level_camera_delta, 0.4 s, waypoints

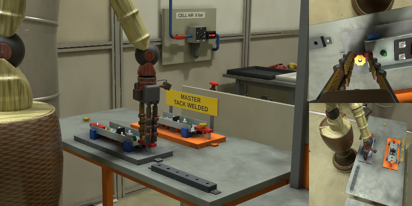R -27 454 1643, -1 100 0, -55 0 83, 40. Base. Camera 530, 0 20 98, 100 0 0

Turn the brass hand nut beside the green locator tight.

R500500500500417500500 B500500500
